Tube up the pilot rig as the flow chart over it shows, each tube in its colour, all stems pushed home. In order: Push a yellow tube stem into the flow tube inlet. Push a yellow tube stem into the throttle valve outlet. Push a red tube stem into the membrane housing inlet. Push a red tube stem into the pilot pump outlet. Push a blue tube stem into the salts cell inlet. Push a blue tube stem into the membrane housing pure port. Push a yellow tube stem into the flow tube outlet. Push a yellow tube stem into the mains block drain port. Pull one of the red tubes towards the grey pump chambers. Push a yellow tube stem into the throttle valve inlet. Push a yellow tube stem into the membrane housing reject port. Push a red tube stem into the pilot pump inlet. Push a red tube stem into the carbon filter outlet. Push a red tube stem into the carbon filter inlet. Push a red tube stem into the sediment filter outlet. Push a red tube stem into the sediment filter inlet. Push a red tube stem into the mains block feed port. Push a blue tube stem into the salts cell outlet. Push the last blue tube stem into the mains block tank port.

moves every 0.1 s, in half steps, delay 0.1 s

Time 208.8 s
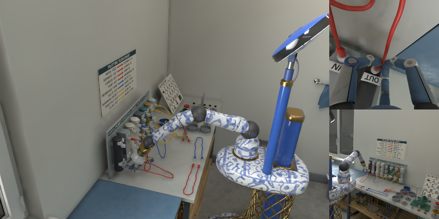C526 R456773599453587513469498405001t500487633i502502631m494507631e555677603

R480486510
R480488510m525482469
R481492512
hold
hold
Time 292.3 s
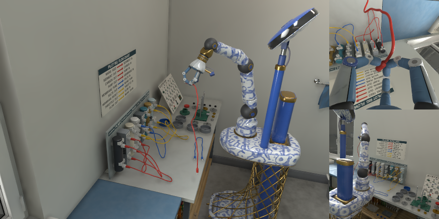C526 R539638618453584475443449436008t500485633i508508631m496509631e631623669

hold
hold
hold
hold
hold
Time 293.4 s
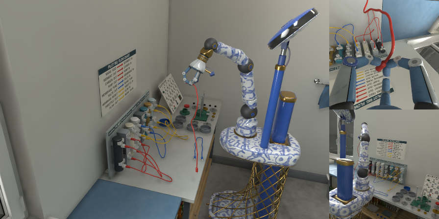C526 R539638618453584475443449436008t500485633i508508631m496509631e631623669

hold
hold
hold
hold
hold
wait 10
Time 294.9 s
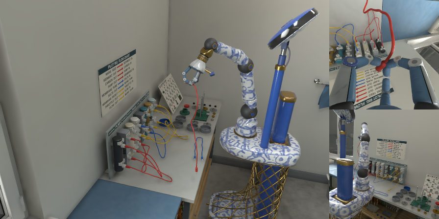C526 R539638618453584475443449436008t500485633i508508631m496509631e631623669

hold
hold
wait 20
R500502500501500498500
R498520501504500493500
R494542500507500488500
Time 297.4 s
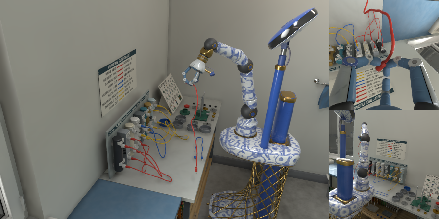C526 R539638618454585475442450436008t500485633i508508631m496509631e631623669

R488574502512500478500
R486600502515500468500
R482616503518500463500
R482620503521500464500t500521484i479485479m518483478
R477622507520496469500t500521485i480485480m518483479
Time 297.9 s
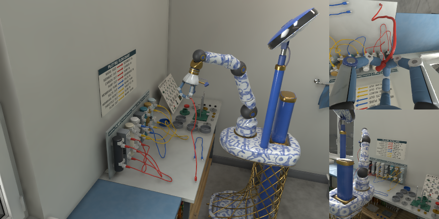C526 R536663619477596487432475431008t500485633i508508631m496509631e620627666

R467620510518492476500i480485479m518483478
R453612518514486490500
R439604527512478505500i480485480m518483479
R426592533510470520500t500522483i478484477m519483476
R417582538509464529500t500524481i476483474m521481473
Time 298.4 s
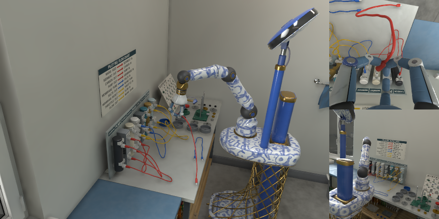C526 R524694624488599500440493420008t500485633i508508631m496509631e604636662

R412578541510462534500t500526479i474482470m523480469
R410576542511464536500
R412576539513464536500
R410576540515464537500m523480468
R409578538515466535500
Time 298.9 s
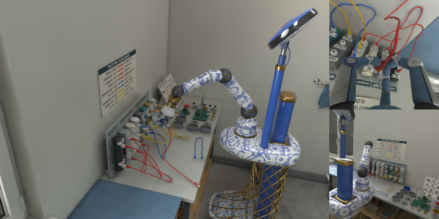C526 R500716634459591502473490404007t500485633i508508631m496509631e599639665

R410578536516472531500
R414578528511482522500
R420574518507490515500
R436556511
R457538505
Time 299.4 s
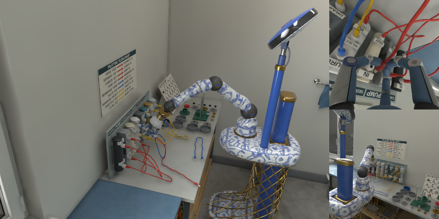C526 R477737641443582502493497400007t500485633i508508631m496509631e586652665

R478516503
Rt500525480i475483472m522481471
Rt500522484i478484478m519483477
R500498500t500520486i480486481m517484480
hold
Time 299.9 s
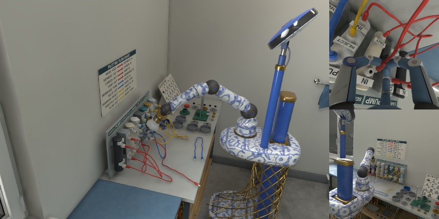C526 R473740641442581502493497400008t500485633i508508631m496509632e581659665

R494498502496504501500
R488496502492510500500
R482496503490514501500
R482496503490514501500
R484496503
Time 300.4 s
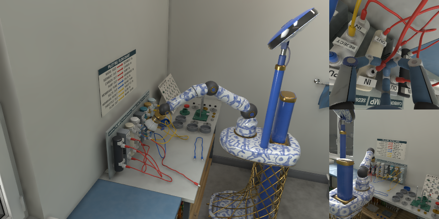C526 R470740642441581501485491401008t500485633i508508631m496509632e580661665

R487498504498504501500
R487500504
R489498503
R492494502
R492486502498500501500t500521484i479485478m518483477
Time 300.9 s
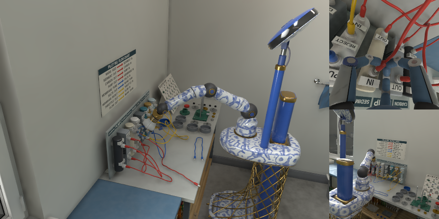C526 R467739643442581502482489402008t500485633i508508631m496509632e578664665

R490478503495504497500t500523482i477483475m520482474
R487474504493508496500t500525479i475482471m522481470
R476478505491510497500t500526478i474482469m523480468
R466484506491510497500
R464490507
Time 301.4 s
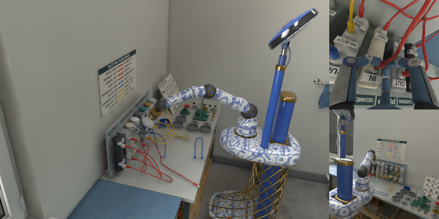C526 R466736643445584500475484404008t500485633i508507631m497508631e577666666

R461494508
R466498506t500528477
Ri472484470m521482469
hold
hold
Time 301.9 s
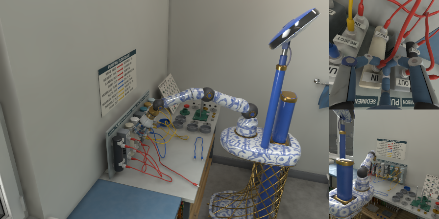C526 R464736643446584500474483405008t500483633i510506631m499507631e574672666

R491496499t500516490i483490487m512489486
R506496494t500499500i499499500m501500500
R511492495500498500500i500499500m499500500
R513486496t500499499i501500500m499501499
R524480495t500500499i502501500m499501499
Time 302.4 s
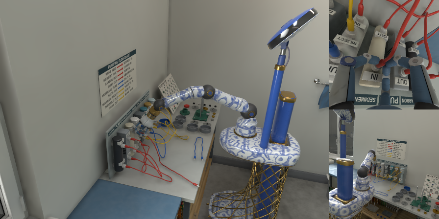C526 R465735643445584500474483405011t500480635i511506632m497507632e576667666

R536474493t500499498m498501499
R554464492t500493499i507504500m489505500
R573458486501498498500t500496499i507504501m486504501
R592468474512480492500t500499500i506504501
R601490461523458487500t500502500m492501501
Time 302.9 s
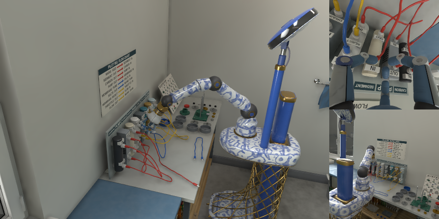C526 R479726640446584500476484404025t500476633i517509632m487511632e585653667

R597518449534436481500
R591542443539420476500
R586556440540410473500
R583560441536408474500
R580560440530408476500m500499500
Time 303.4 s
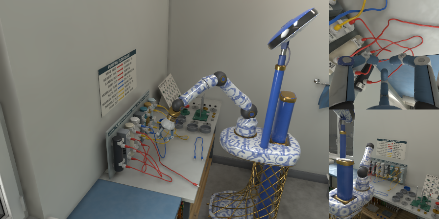C526 R504735626463593498542515410028t500478633i519511632m481512632e592645667

R582560440524404476500
R581560442520404477500
R581558442516404478500
R580558440512402478500
R580560440508400479500
